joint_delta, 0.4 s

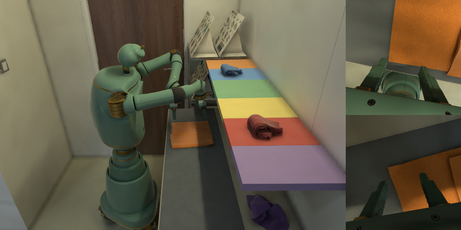R joints 105 -9 -107 60 119 -87 95, 560 86 933, 20 0 -98, 0 -100 0, 56. L joints 120 22 -116 127 116 -77 122, 357 71 934, 3 0 -100, 0 -100 0, 56. Torso joints 289. Base. Camera 415 -1417 1767, -4 87 -49, 100 3 -3

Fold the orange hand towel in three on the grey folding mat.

R441430510341531453404505 L456530474508435530510505 B500500500
